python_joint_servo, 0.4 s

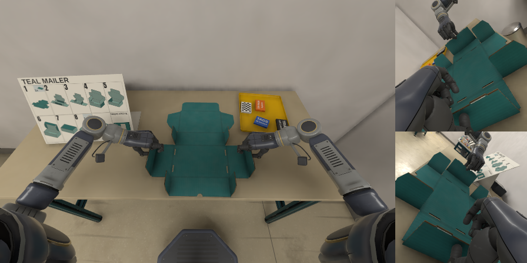R joints 70 51 -84 81 105 -78 -83, 437 -200 913, 3 31 -95, 8 95 31, 23, tips 19 21 106, 17 75 108, 6 43 74, -10 40 66, -22 39 59. L joints 66 51 -83 81 104 -77 -82, 443 178 913, 2 -31 -95, -5 95 -31, 23, tips 17 -21 105, 16 -74 108, 6 -44 74, -10 -40 66, -22 -39 60. Torso joints 637. Base. Head 0 52. Camera 109 0 1491, 61 0 -79, 0 -100 0
right.servo_j([1.228, 0.888, -1.461, 1.418, 1.832, -1.361, -1.443])
right.gripper.move(0.023)
right.move_thumb(0.019, 0.021, 0.106)
right.move_index(0.017, 0.075, 0.108)
right.move_middle(0.006, 0.043, 0.074)
right.move_ring(-0.010, 0.040, 0.066)
right.move_little(-0.022, 0.039, 0.059)
left.servo_j([1.157, 0.883, -1.446, 1.407, 1.823, -1.342, -1.432])
left.gripper.move(0.023)
left.move_thumb(0.017, -0.021, 0.105)
left.move_index(0.016, -0.074, 0.108)
left.move_middle(0.006, -0.044, 0.074)
left.move_ring(-0.010, -0.040, 0.066)
left.move_little(-0.022, -0.039, 0.060)
torso.move(0.637)
base.move(0.000, 0.000, 0.000)
head.move(0.000, 0.907)

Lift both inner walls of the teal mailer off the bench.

right.servo_j([1.217, 0.836, -1.455, 1.205, 1.902, -1.436, -1.678])
right.gripper.move(0.025)
right.move_thumb(0.017, 0.019, 0.106)
right.move_middle(0.006, 0.044, 0.074)
right.move_little(-0.021, 0.039, 0.060)
left.servo_j([1.150, 0.829, -1.441, 1.200, 1.895, -1.419, -1.669])
left.gripper.move(0.025)
left.move_thumb(0.017, -0.019, 0.107)
left.move_index(0.017, -0.074, 0.107)
left.move_middle(0.006, -0.044, 0.075)
left.move_ring(-0.010, -0.040, 0.067)
left.move_little(-0.021, -0.039, 0.060)
